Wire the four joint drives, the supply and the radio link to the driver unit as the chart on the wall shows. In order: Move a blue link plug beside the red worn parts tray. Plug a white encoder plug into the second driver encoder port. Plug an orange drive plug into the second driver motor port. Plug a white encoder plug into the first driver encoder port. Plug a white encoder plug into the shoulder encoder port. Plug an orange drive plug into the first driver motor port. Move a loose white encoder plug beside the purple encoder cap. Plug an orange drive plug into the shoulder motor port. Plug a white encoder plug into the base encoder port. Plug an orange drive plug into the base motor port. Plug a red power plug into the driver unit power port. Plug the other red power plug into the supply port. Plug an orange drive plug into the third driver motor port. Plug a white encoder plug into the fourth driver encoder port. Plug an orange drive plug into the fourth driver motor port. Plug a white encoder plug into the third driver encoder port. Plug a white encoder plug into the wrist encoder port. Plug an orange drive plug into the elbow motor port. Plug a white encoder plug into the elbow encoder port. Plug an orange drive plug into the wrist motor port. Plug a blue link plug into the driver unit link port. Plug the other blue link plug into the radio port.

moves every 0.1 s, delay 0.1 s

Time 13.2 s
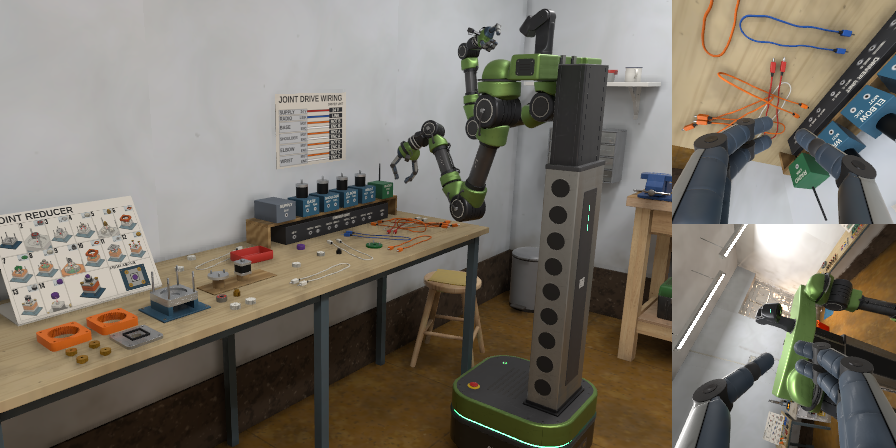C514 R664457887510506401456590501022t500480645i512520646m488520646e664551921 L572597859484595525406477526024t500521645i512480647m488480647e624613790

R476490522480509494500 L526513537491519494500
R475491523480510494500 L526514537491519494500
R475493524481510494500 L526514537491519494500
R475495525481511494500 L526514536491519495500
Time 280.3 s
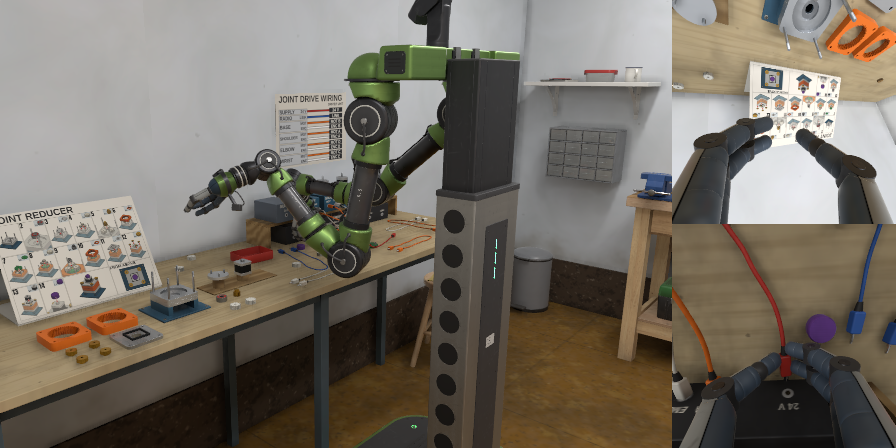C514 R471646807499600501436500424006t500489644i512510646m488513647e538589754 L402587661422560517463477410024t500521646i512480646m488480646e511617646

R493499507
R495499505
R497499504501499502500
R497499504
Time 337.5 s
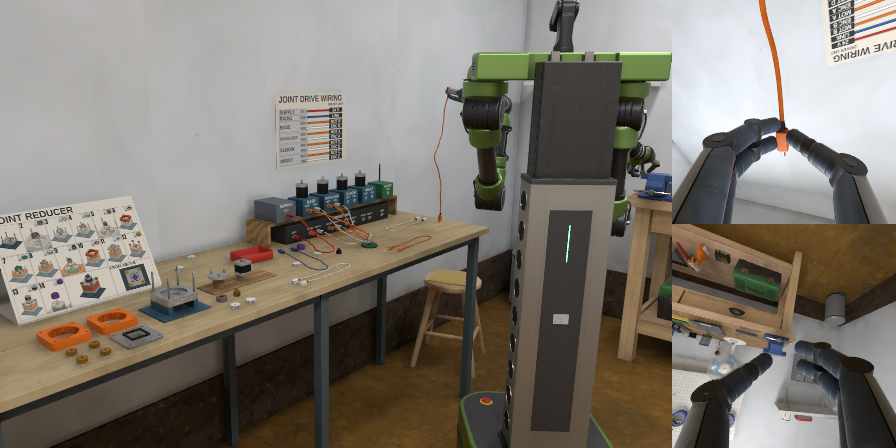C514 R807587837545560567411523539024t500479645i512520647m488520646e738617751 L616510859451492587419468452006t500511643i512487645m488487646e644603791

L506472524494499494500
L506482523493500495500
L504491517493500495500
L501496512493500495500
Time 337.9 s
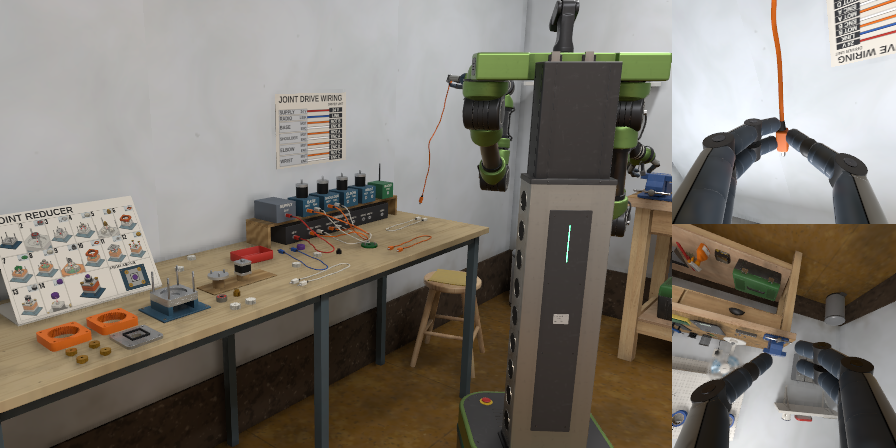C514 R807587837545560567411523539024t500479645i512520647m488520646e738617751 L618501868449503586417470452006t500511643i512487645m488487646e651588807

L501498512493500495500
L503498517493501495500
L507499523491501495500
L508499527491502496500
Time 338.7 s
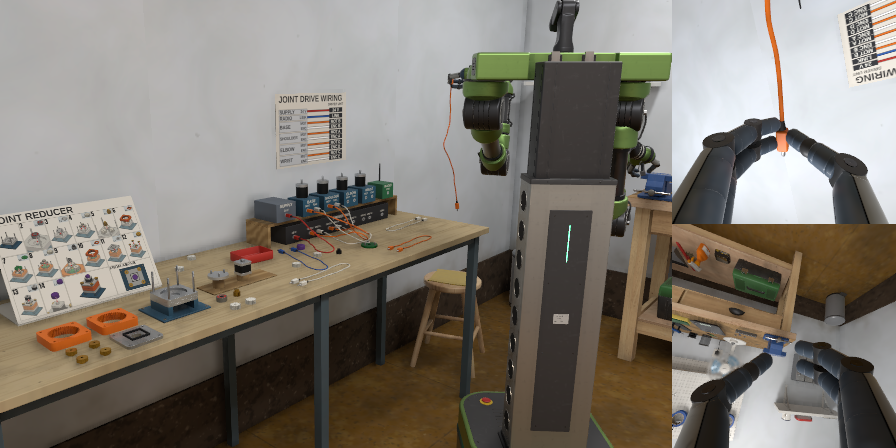C514 R807587837545560567411523539024t500479645i512520647m488520646e738617751 L622503882452526584413471460006t500511643i512487645m488487646e654575817

L494542501490500495500
L492550497490500495500
L487553490490499494500
L482552483492498494500
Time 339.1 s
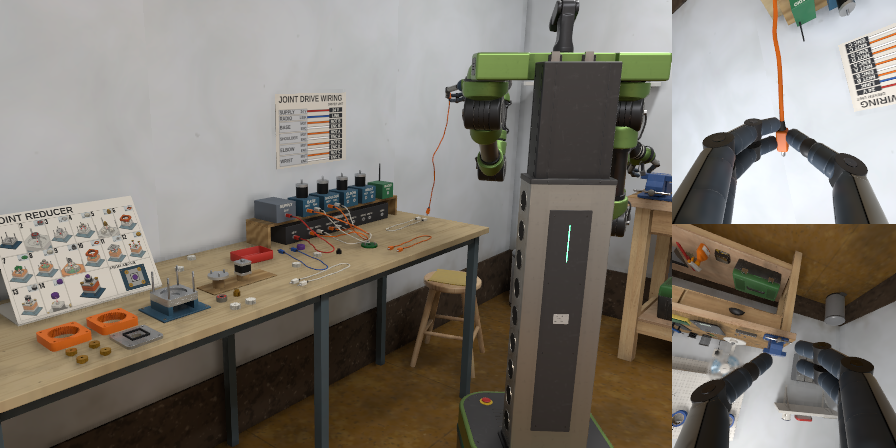C514 R807587837545560567411523539024t500479645i512520647m488520646e738617751 L621519883454539580412472463006t500511643i512487646m488487646e650580815

L477550477493497494500
L475548474493497494500
L472547474493497494500
L470546475492496494500
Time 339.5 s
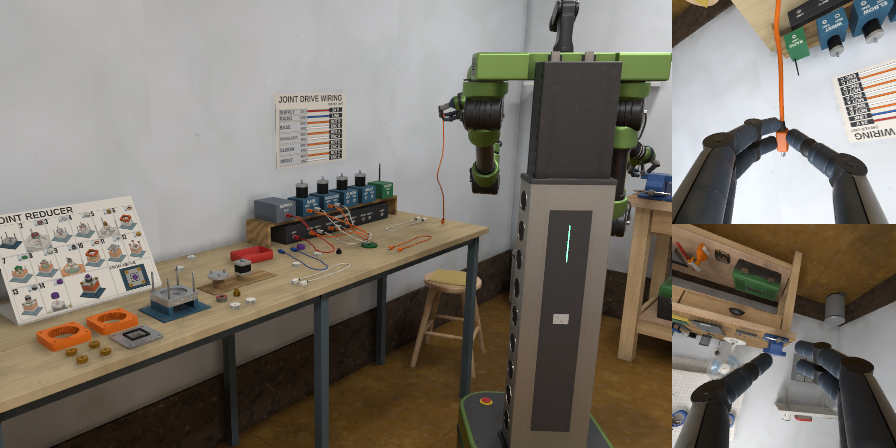C514 R806587837545560567411523539024t500479645i512520647m488520646e738617751 L613538875455549574411475463006t500511643i512487645m488487646e643591807

L468547476492495494500
L467546476492495494500
L466546477491495494500
L465545477490495494500
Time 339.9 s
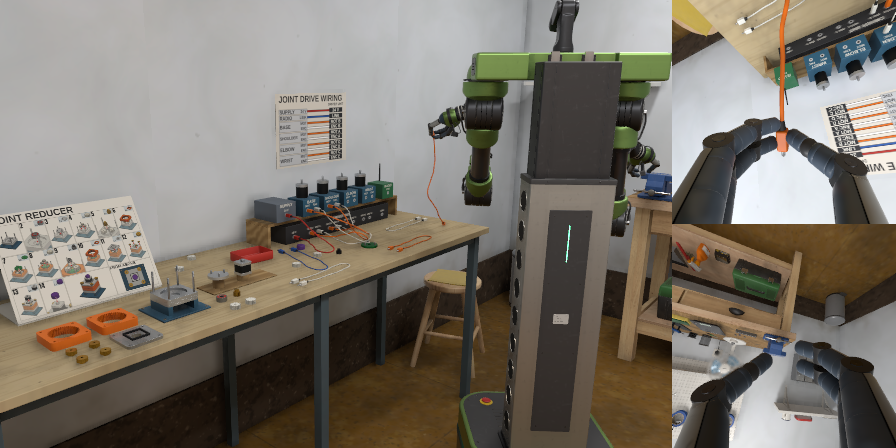C514 R806587837545560567411523539024t500479645i512520647m488520646e738617751 L601555867455559567411478460006t500511643i512487645m488487646e634601798

L464545478490494495500
L463546480490494495500
L462545481490494494500
L461545483490494494500
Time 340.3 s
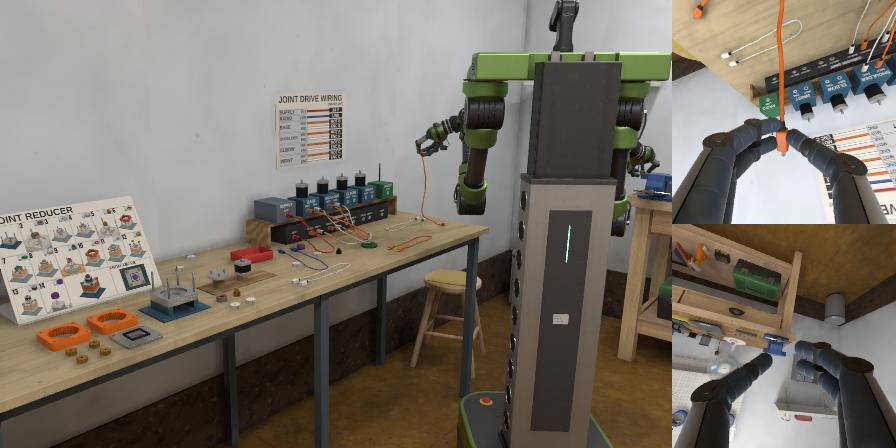C514 R806587837545560567411523539024t500479645i512520647m488520646e738617751 L588572859455570556413478457006t500511643i512487645m488487646e626608788

L460544484490494494500
L463542486490494494500
L475528490493495495500
L488513495
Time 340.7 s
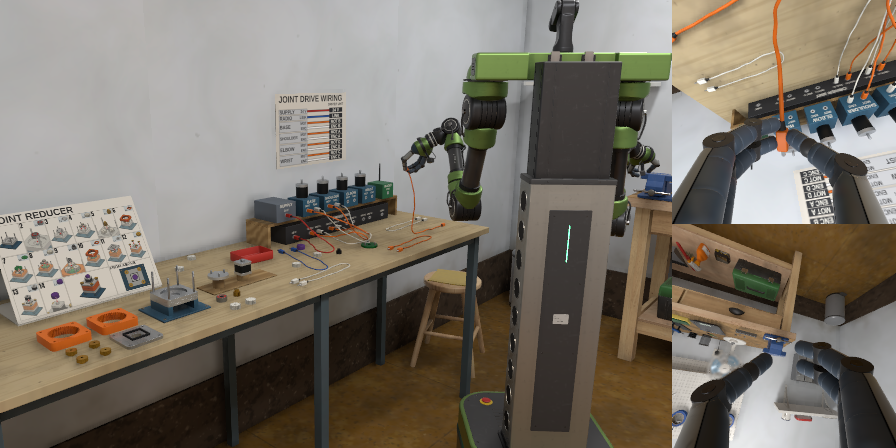C514 R806587837545560567411523539024t500479645i512520647m488520646e738617751 L574589854457580543414479453006t500511643i512487645m488487646e619611781

hold
hold
hold
hold
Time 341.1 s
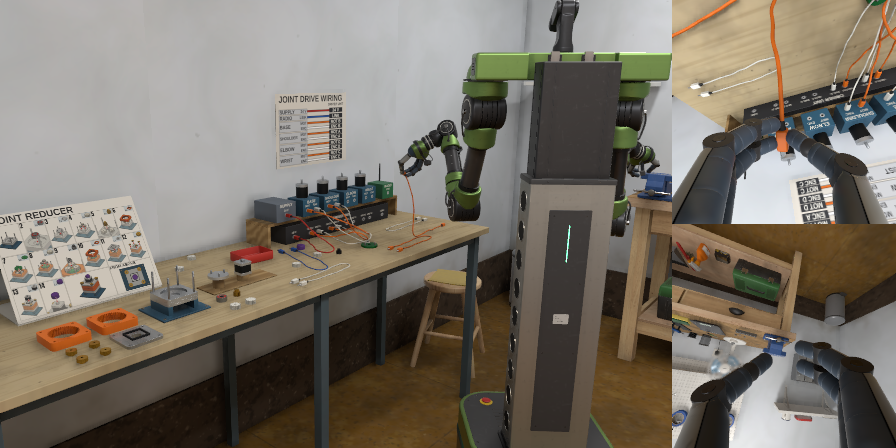C514 R806587837545560567411523539024t500479645i512520647m488520646e738617751 L573590853458581541415480452006t500511643i512487645m488487646e618611780

hold
L486515496497498497500
L472530494494495494500
L461541493492493491500
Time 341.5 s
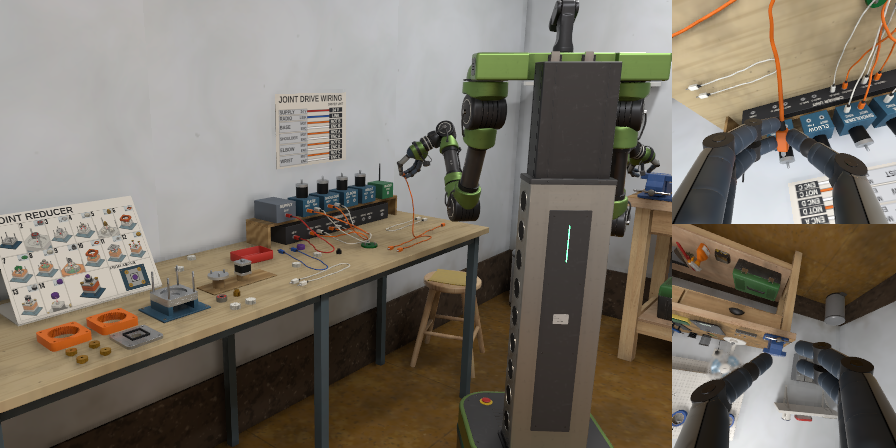C514 R806587837545560567411523539024t500479645i512520647m488520646e738617751 L570593853459582539415480451006t500511643i512487645m488487646e617612780

L459543495492492490500
L459543498492492489500
L460542500492492489500
L460540503492492488500
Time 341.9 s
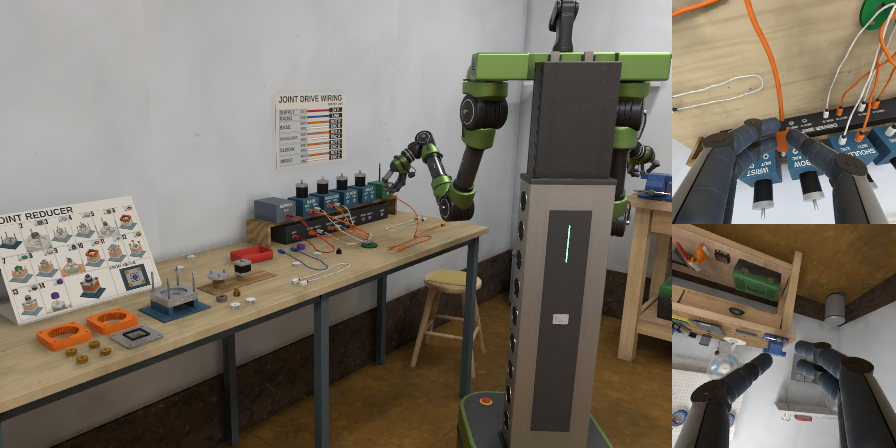C514 R806587837545560567411523539024t500479645i512520647m488520646e738617751 L555610851467591526418486445006t500511643i512487645m488487646e611611779

L460539506493492487500
L459539509493492487500
L458540511492491486500
L460541513491491485500
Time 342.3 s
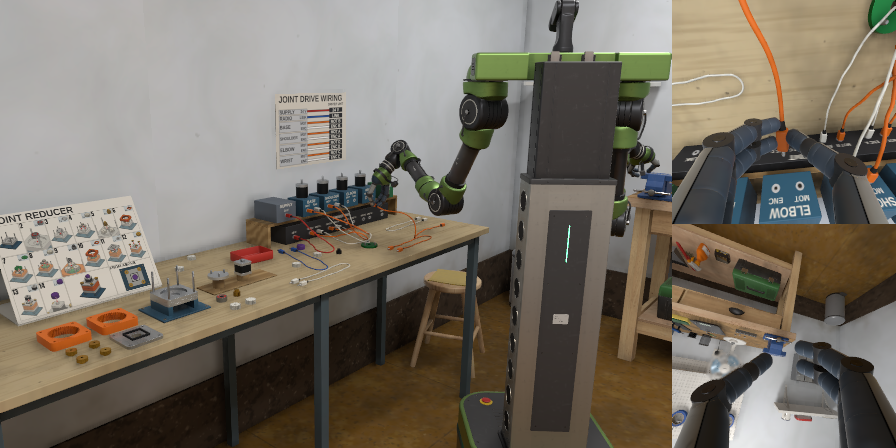C514 R806587837545560567411523539024t500479645i512520647m488520646e738617751 L541625854480597513422493438006t500511643i512487645m488487646e602607785

L464541513491492484500
L472538511493495488500
L479533508496497492500
L487524506
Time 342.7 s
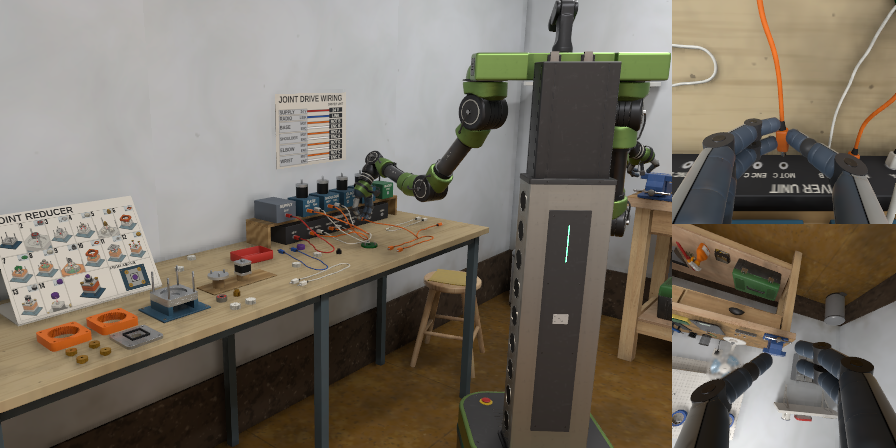C514 R806587837545560567411523539024t500479645i512520647m488520646e738617751 L530638858496600502427498431006t500511643i512487645m488487646e590596796

L492516503
L497508502
hold
hold
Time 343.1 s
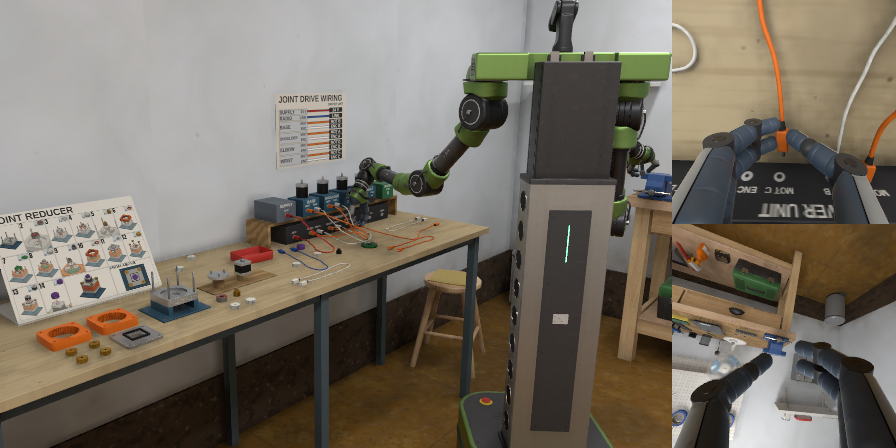C514 R806587837545560567411523539024t500479645i512520647m488520646e738617751 L526646860499600500428500431006t500511643i512487645m488487646e586592799

hold
hold
hold
L501498499
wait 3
L498499502501501501500
L495500505502502501500
L492500508503503502500
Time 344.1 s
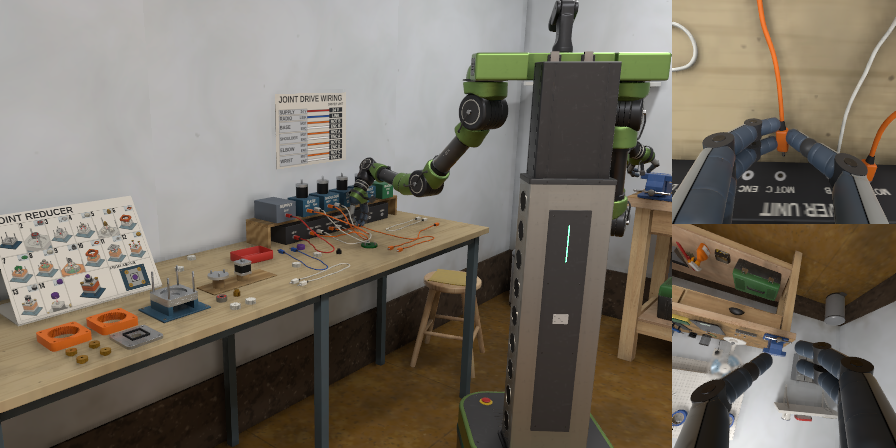C514 R806587837545560567411523539024t500479645i512520647m488520646e738617751 L526646860499600501428500431006t500511643i512487645m488487646e586592799

L489500510504504503500
L489500510504504503500
L490499509503504503500
L493499506
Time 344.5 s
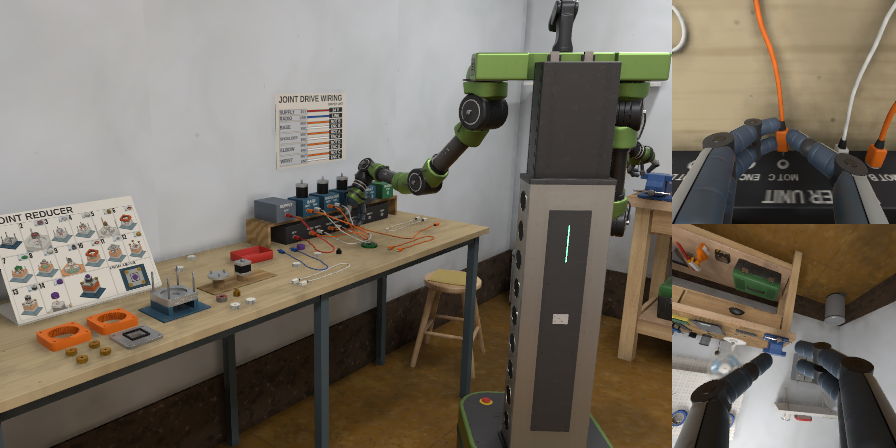C514 R806587837545560567411523539024t500479645i512520647m488520646e738617751 L522646864496600505425500434006t500511643i512487645m488487646e585590801

L495499504
L496498503502500502500
L497497502503500502500
L497497501503500502500
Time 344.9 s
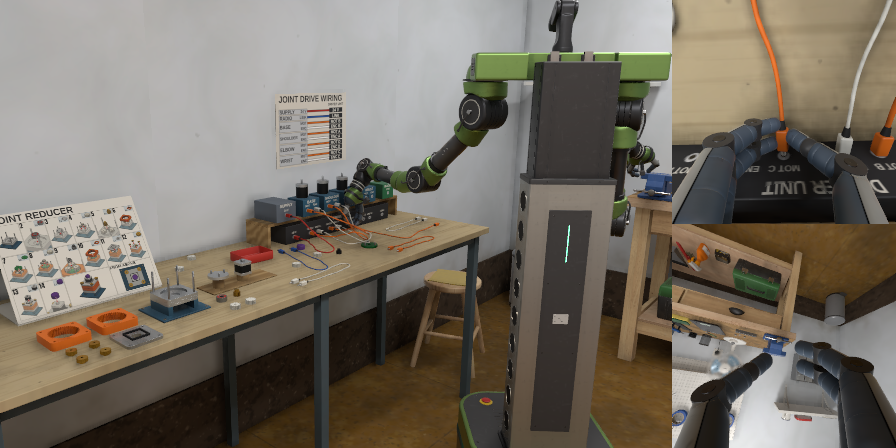C514 R806587837545560567411523539024t500479645i512520647m488520646e738617751 L520647866495600506423500436006t500511643i512488645m488487646e584589802

L498497501
hold
hold
L497497502503500503500t500490496i500509497m500511496
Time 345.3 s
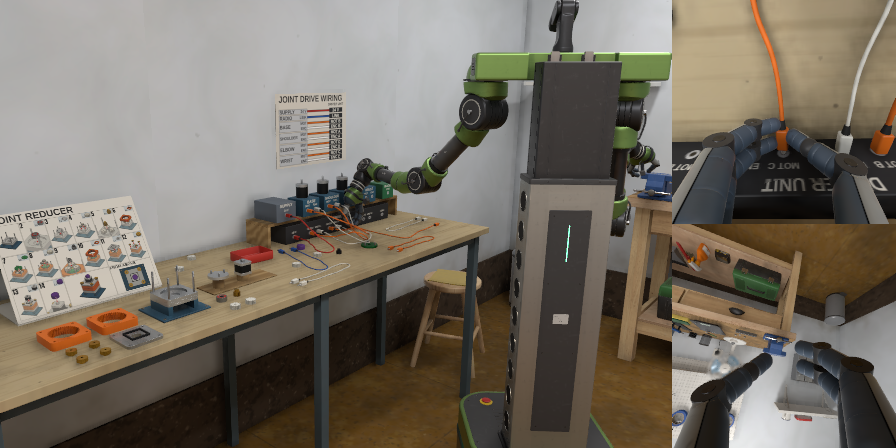C514 R806587837545560567411523539024t500479645i512520647m488520646e738617751 L519647866493599508423500436006t500511643i512488645m488487646e584590801

L496497503505500504500t500489496
L495496504505500504500
L494496505504500504500t500489495m500512495
L493496506503500503500
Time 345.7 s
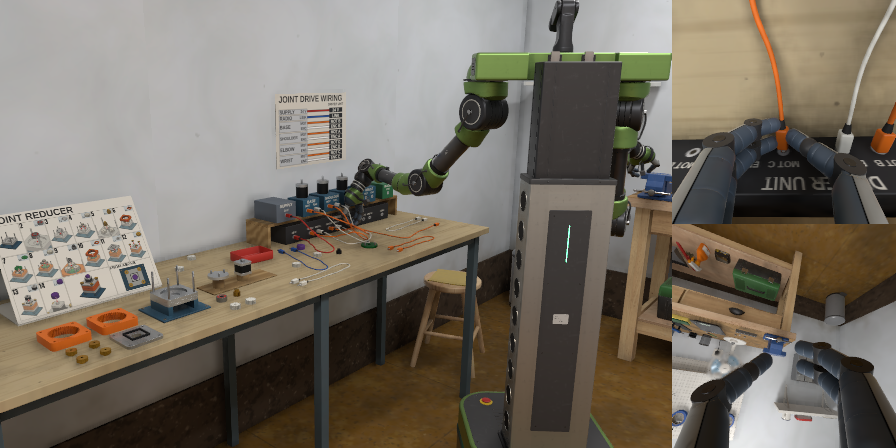C514 R806587837545560567411523539024t500479645i512520647m488520646e738617751 L519647867491599512423500436006t500510643i512487645m488487646e585591800

L492496507
L493496506
hold
hold
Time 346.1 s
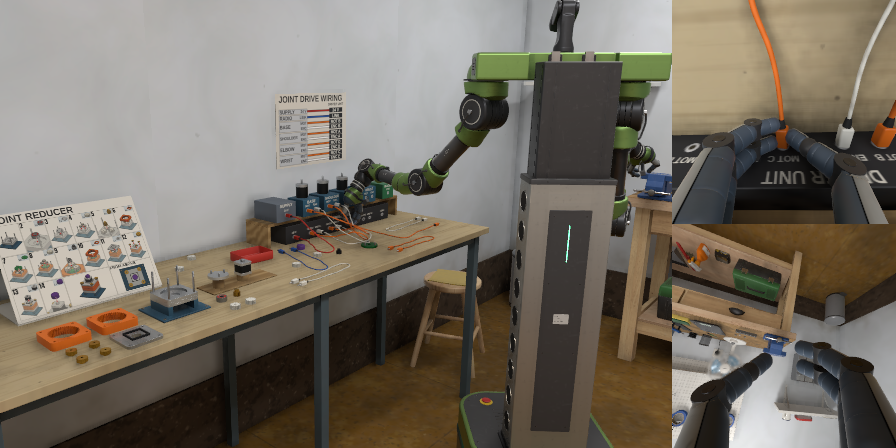C514 R806587837545560567411523539024t500479645i512520647m488520646e738617751 L518646868489599513423500436006t500510643i512487645m488487646e585591800

L495499504
L497499502
L499499500
L500500499
L501501498
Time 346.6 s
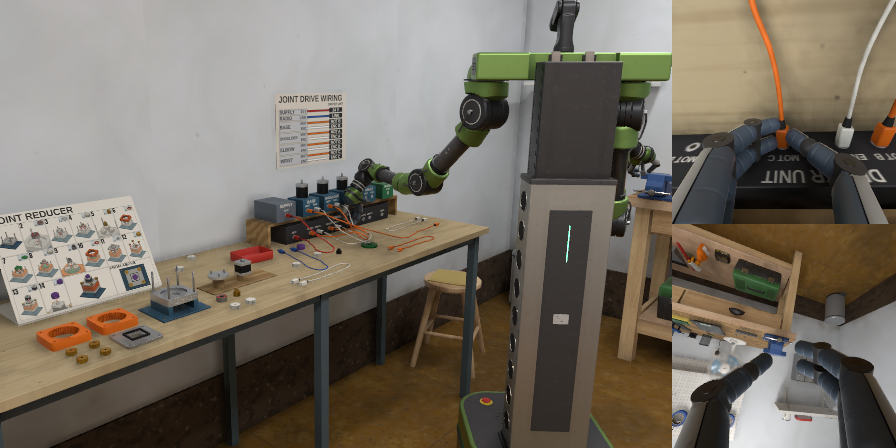C514 R807587837545560567411523539024t500479645i512520647m488520646e738617751 L518646868489598513423500436006t500510643i512487645m488487646e585591800

hold
hold
hold
hold
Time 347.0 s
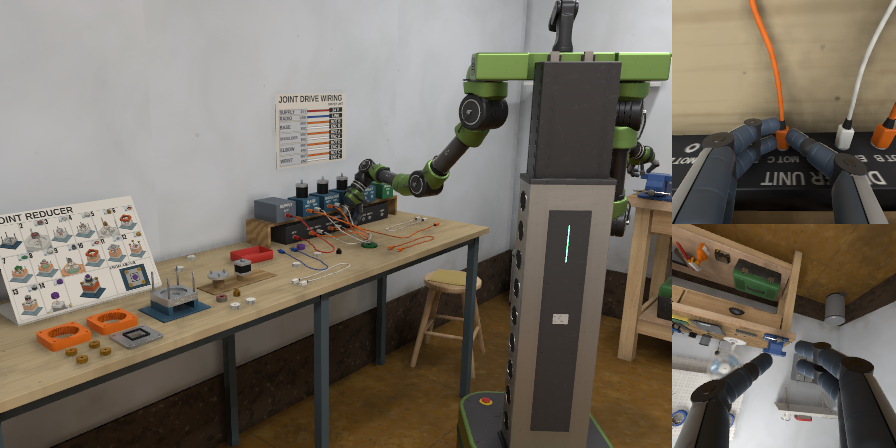C514 R806587837545560567411523539024t500479645i512520647m488520646e738617751 L518646868488598514423500436006t500510643i512487645m488487646e586592799

Lt500494498i500506498m500508497
Lt500503501i500498500m500500499
Lt500510502i500493501m500494500
Lt500511502i500492501m500493500
Lt500509501i500493501
L501499499t500504500i500497500m500497500
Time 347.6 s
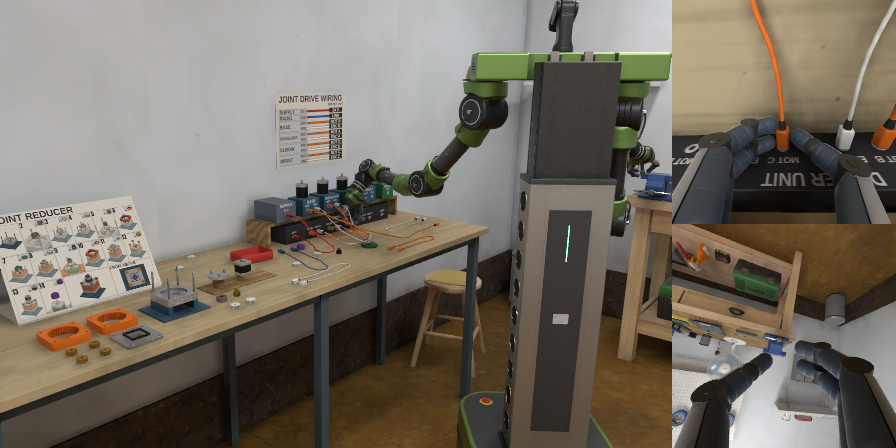C514 R806587837545560567411523539024t500479645i512520647m488520646e738617751 L518647868488598514423500436018t500518645i512483646m488482646e586593799

Lt500501500i500499500
L502497498
L505488495
L509476492501501501500t500499500
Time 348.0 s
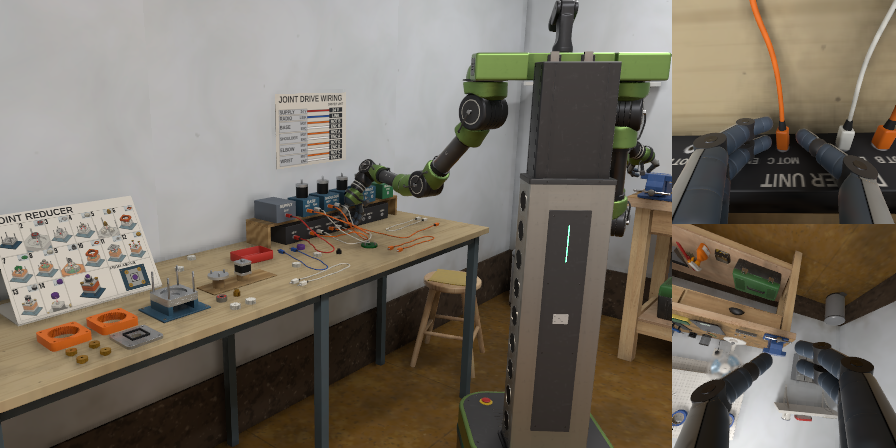C514 R806587837545560567411523539024t500479645i512520647m488520646e738617751 L518647867488598514423500436025t500522645i512480646m488480646e586593799

L516465486505504505500
L522458480509508509500
L527455475512511512500
L529453475513512514500
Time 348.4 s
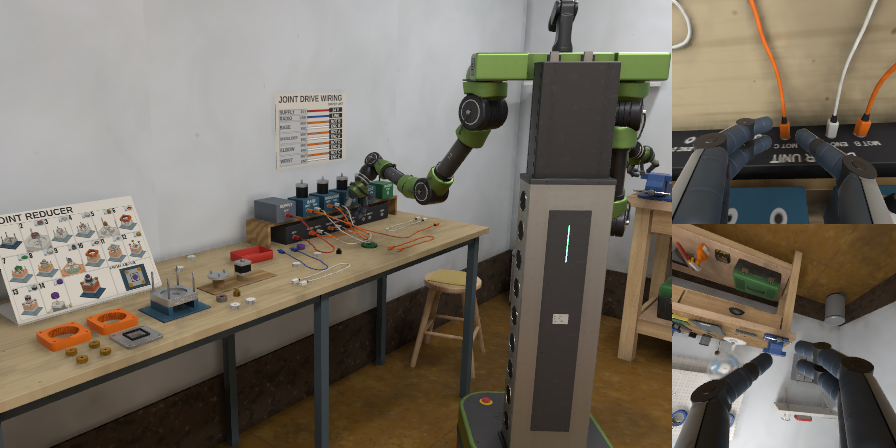C514 R806587837545560567411523539024t500479645i512520647m488520646e738617751 L523636864484597520420499439024t500521645i512480646m488480646e592600792

L530453477513512514500
L532454480513512514500
L534454485514512514500
L535455488514512514500
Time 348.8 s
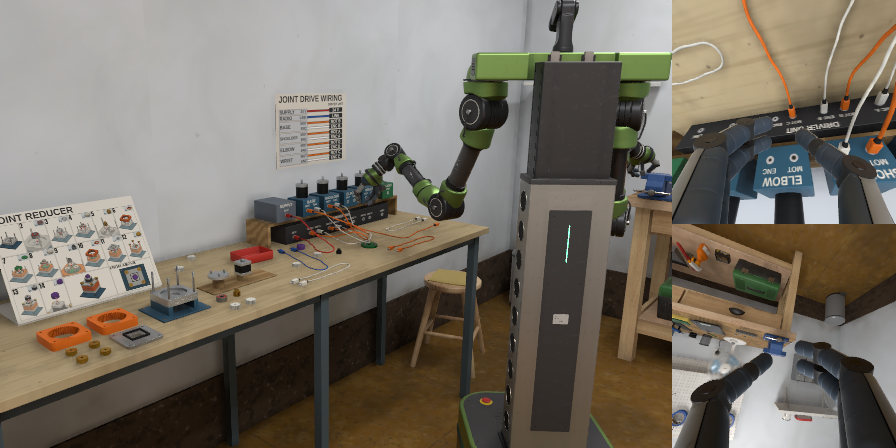C514 R806587837545560567411523539024t500479645i512520647m488520646e738617751 L533619856472588539413494451024t500521645i512480646m488480646e603611777

L536455491514512514500
L537456493514512514500
L538456495514512514500
L537458496513511513500
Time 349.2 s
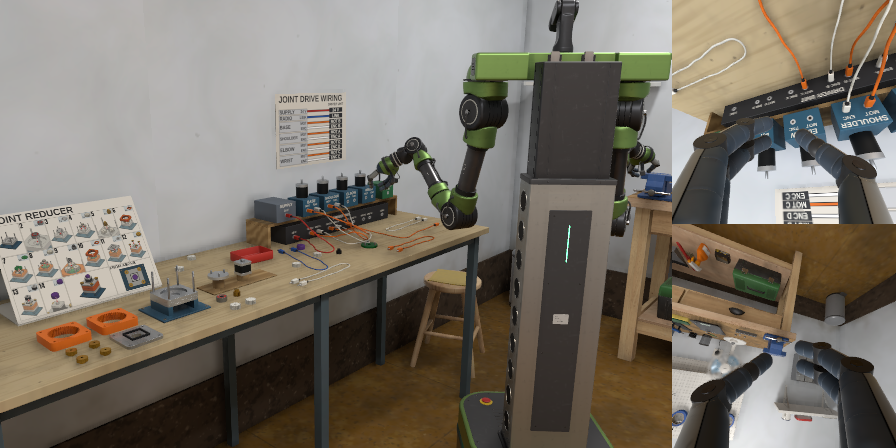C514 R806587837545560567411523539024t500479645i512520647m488520646e738617751 L544604853466576555409487462024t500521645i512480646m488480646e612616765

L532463497510508510500
L525471498506505507500
L515482499503503503500
hold
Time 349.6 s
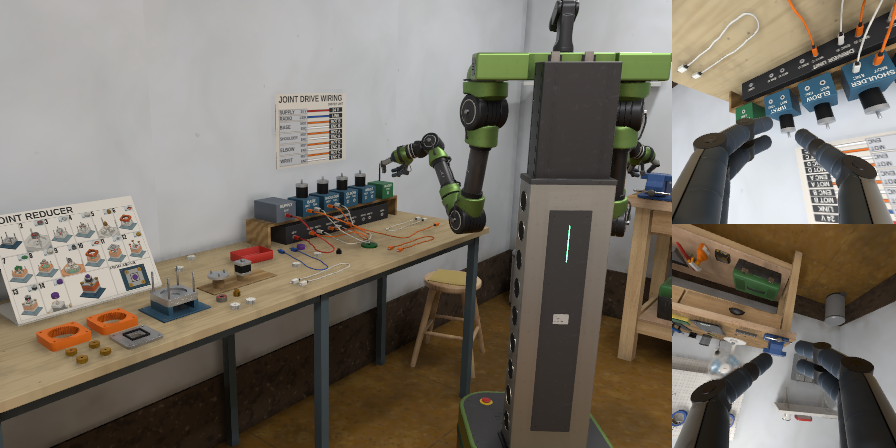C514 R806587837545560567411523539024t500479645i512520647m488520646e738617751 L558588852463561570407477471024t500521645i512480646m488480646e617617759

hold
hold
hold
hold
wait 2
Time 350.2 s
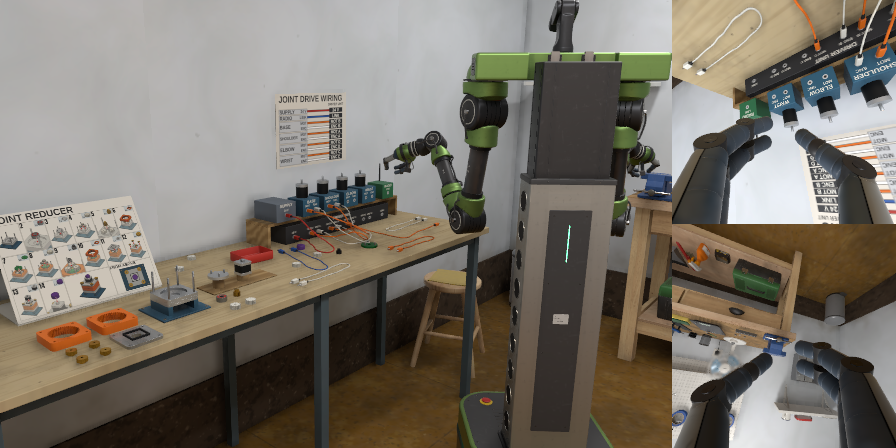C514 R806587837545560567411523539024t500479645i512520647m488520646e738617751 L560586852464560571407477472024t500521645i512480646m488480646e617617759

hold
L499500498 B503497500
B513490501
L501500500 B526481502
B536474503
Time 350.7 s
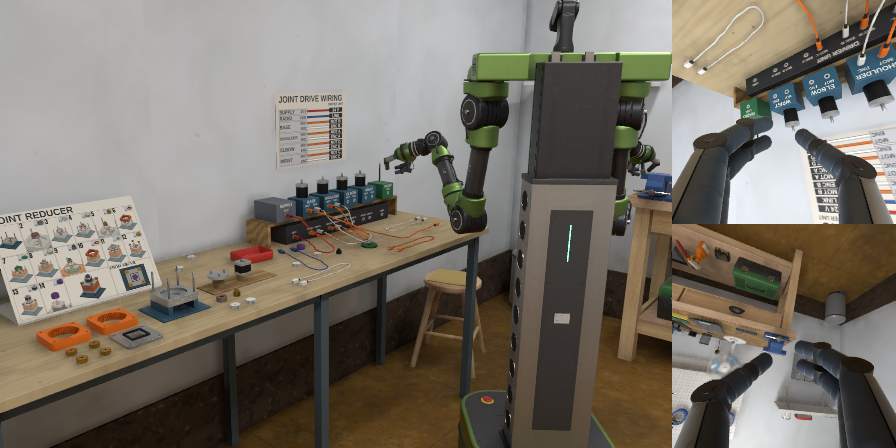C514 R808586840545559567411523539024t500479645i512520647m488520646e740617753 L561586854464560572407478471024t500521645i512480646m488480646e619617761

B539472503
B535475502
B525482502
B511491501
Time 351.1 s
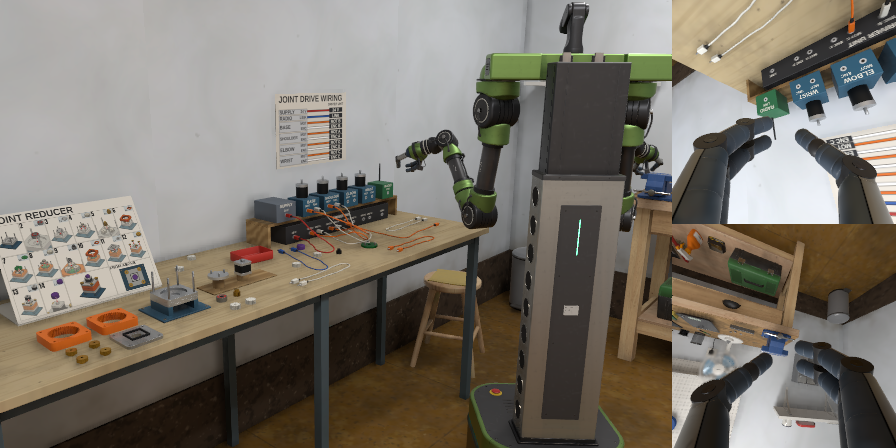C514 R822588859544560567410523538024t500479645i512520647m488520646e752617769 L575587871463560571407476471024t500521645i512480646m488480646e630617775

hold
hold
hold
hold
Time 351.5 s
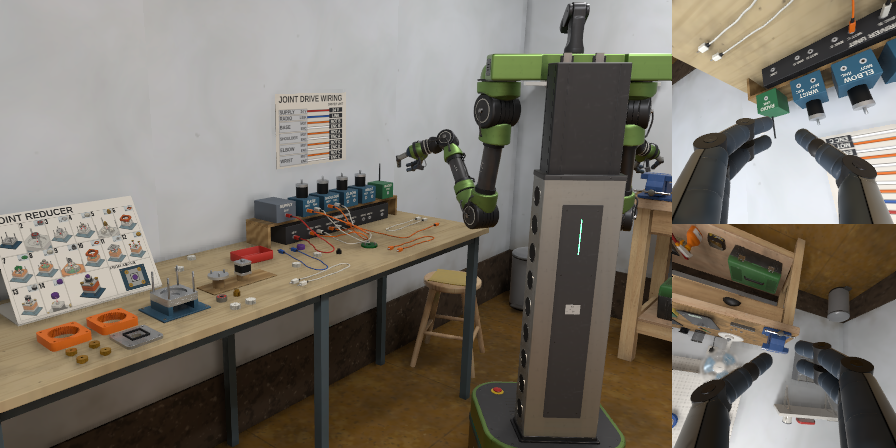C514 R821586857544559567410523538024t500479645i512520647m488520646e754617771 L574586869463560571407477470024t500521645i512480646m488480646e633617777

hold
hold
hold
hold
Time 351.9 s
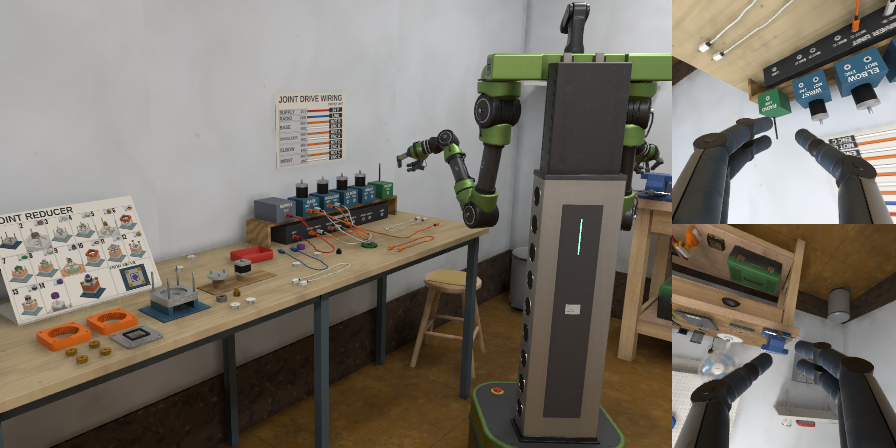C514 R822587859544560567410523538024t500479645i512520647m488520646e754617771 L575587871463560571407477471024t500521645i512480646m488480646e633617778

hold
hold
hold
L504507507
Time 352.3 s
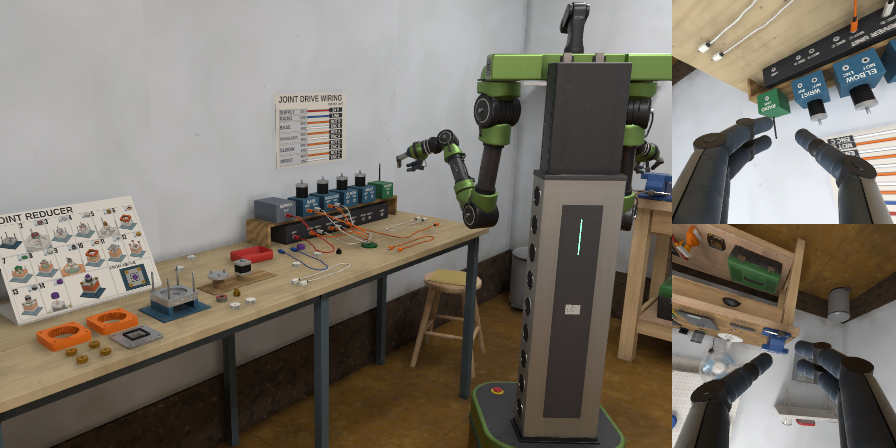C514 R821587858544560567410523538024t500479645i512520647m488520646e754617771 L574587870463560571407477471024t500521645i512480646m488480646e633617778

L507515513499501500500
L509521519495505500500
L510522522490509499500
L511522524487512499500
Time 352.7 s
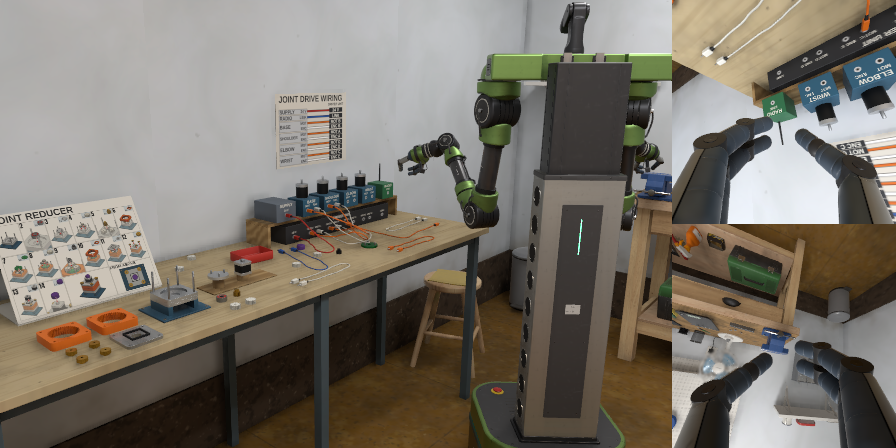C514 R822587858544560567410523538024t500479645i512520647m488520646e754617771 L577592876465562570406476475024t500521645i512480646m488480646e633617778

L511522525485513498500
L512521526485514498500
L512520526485514499500
L512519526484514499500
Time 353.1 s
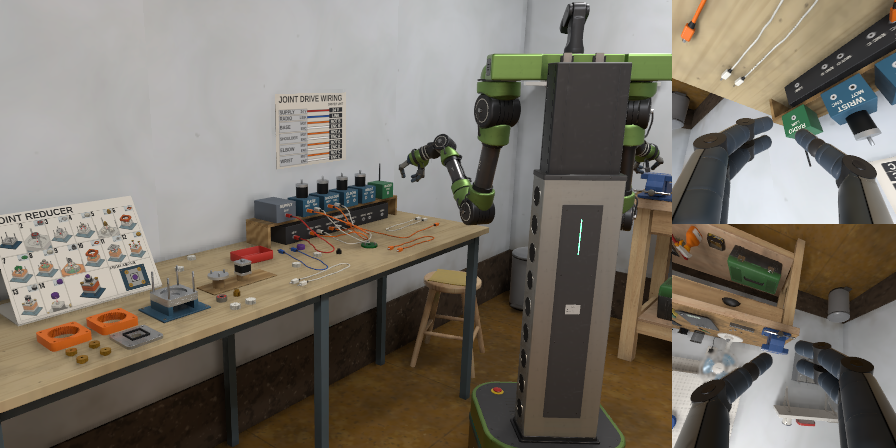C514 R821587858544560567410523538024t500479645i512520647m488520646e754617771 L581601885477575562403475495024t500521645i512480646m488480646e631616785

L512518527484514499500
L512517527485514498500
L513517528485514498500
L513518528485514498500
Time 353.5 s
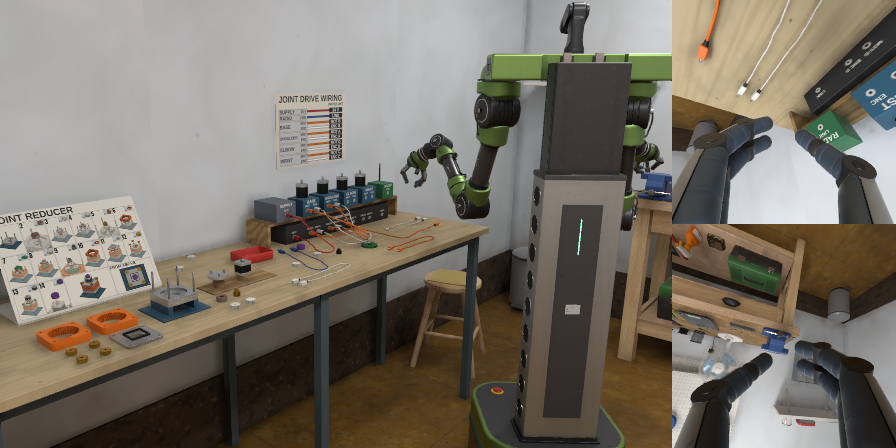C514 R821587858544560567410523538024t500479645i512520647m488520646e754617771 L586608895488587548404477517024t500521645i512480646m488480646e629613795

L512519527485514499500
L511521525485514499500
L511522524485514499500
L510525522485514499500
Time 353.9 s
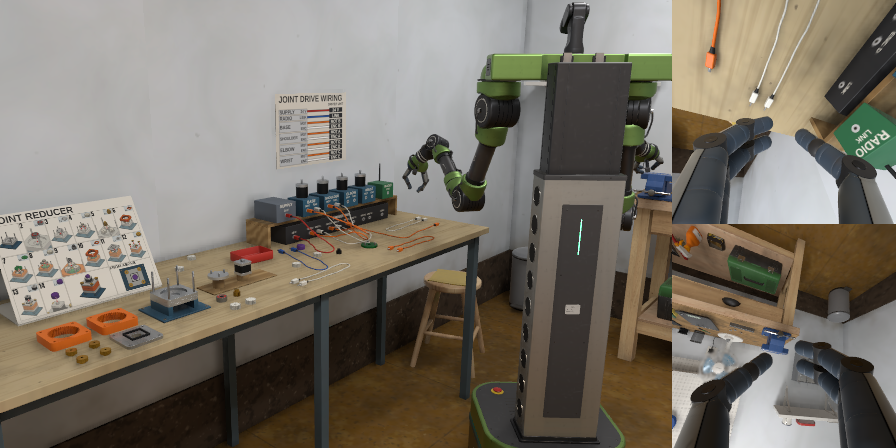C514 R821587858544560567410523538024t500479645i512520647m488520646e754617771 L591616905496595532409484537024t500521645i512480646m488480646e627608805

L510527521485514498500
L508528518485514498500
L507528516486513499500
L506528512490510499500
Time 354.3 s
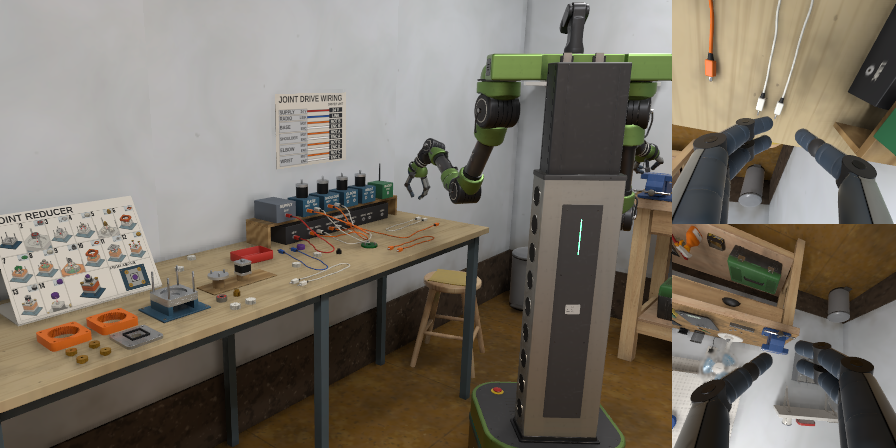C514 R821587858544560567410523538024t500479645i512520647m488520646e754617771 L594626912502599512417495555024t500521645i512480646m488480646e626602815

L505525509494506500500
L503516505
L502507502499501500500
hold
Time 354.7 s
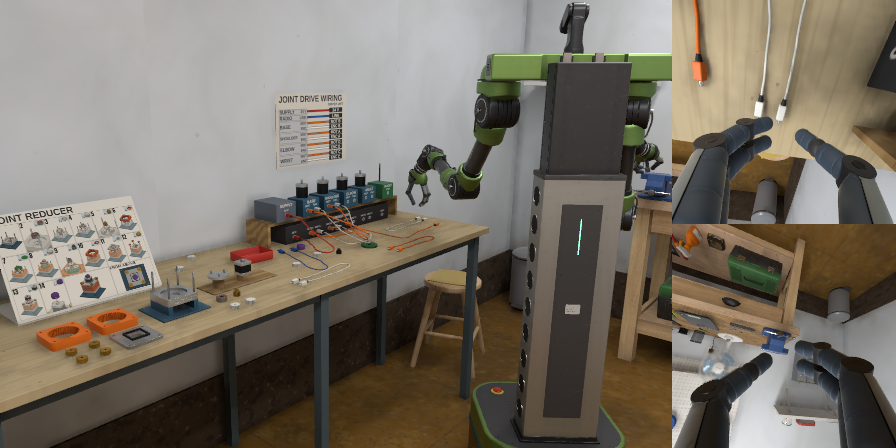C514 R821587858544560567410523538024t500479645i512520647m488520646e754617771 L596635915503600504421500561024t500521645i512480646m488480646e626599820

hold
hold
L499506498501503500500
L499513496501506500500
L498523494500511500500
